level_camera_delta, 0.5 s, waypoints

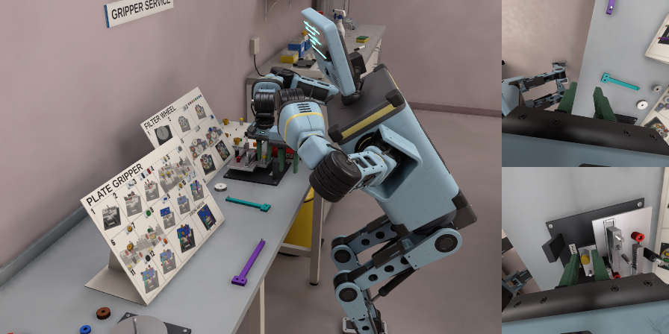R 38 756 1611, -2 100 0, -94 -1 34, 24. L 104 656 1323, 0 100 -1, -94 1 34, 32. Base. Camera 828, -1 44 90, 100 1 0

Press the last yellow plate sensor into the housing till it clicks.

R490420530500500498500 L499500500500500500500 B500500500
